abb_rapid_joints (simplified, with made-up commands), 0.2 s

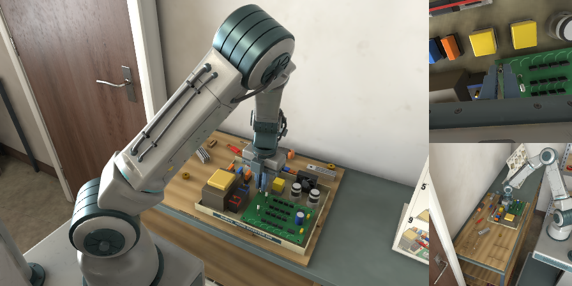R joints 46 39 40 118 -42 38 -155, 489 -100 58, 0 0 -100, -3 -100 0, 8. Torso joints 555. Base. Camera -158 -390 702, 67 47 -57, 56 -83 -2
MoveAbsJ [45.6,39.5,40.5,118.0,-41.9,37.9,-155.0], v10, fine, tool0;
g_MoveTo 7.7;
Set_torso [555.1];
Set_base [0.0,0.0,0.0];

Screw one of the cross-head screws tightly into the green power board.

MoveAbsJ [45.4,39.9,40.2,117.8,-42.4,37.7,-155.2], v20, fine, tool0;
g_MoveTo 0.0;
